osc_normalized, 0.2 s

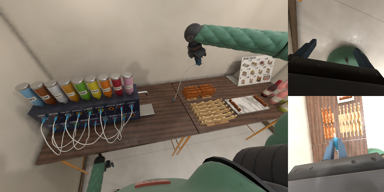R 660 -547 1240, -1 -50 -87, -100 2 0, 13. L 439 243 429, 0 0 -100, 0 -100 0, 110. Base. Camera 133 -26 1607, 66 -19 -72, -28 -96 0

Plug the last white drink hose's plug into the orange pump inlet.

[0.004, 0.001, -0.002, 0.000, 0.000, 0.000, 1.00, 0.000, 0.000, 0.000, 0.000, 0.000, 0.000, -1.00, -0.038, 0.115, -0.110]
